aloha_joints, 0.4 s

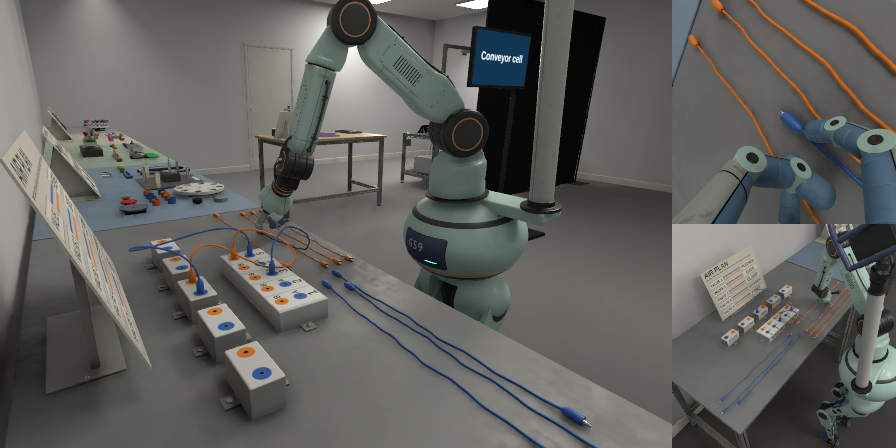R joints 25 37 120 -103 32 -23, 376 -342 45, 8 -66 -75, -10 74 -66, 38, tips 0 29 102, 19 18 144, -19 18 144. Torso joints 286. Base. Camera 827 714 390, -53 -79 -30, -83 55 1
[0.432, 0.651, 2.101, -1.805, 0.565, -0.396, 0.27, 0.000, 0.029, 0.102, 0.019, 0.018, 0.144, -0.019, 0.018, 0.144, 0.286, 0.000, 0.000, 0.000]

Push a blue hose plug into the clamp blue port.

[0.423, 0.644, 2.107, -1.790, 0.569, -0.403, 0.19, 0.000, 0.029, 0.102, 0.015, 0.008, 0.146, -0.015, 0.008, 0.146, 0.286, 0.000, 0.000, 0.000]
